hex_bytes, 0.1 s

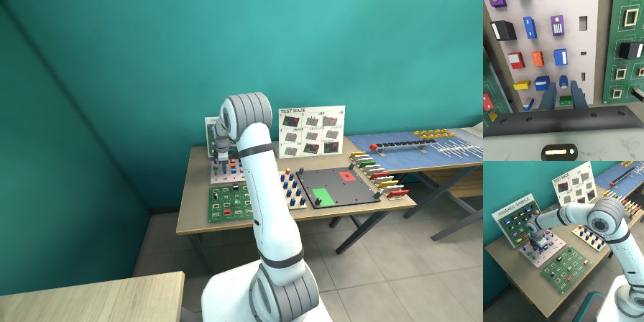R -93 608 630, 0 100 0, 11 0 -99, 26. Camera 1470, 0 67 75, 100 0 0

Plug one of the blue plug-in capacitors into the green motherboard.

7F67F985A800800800C40
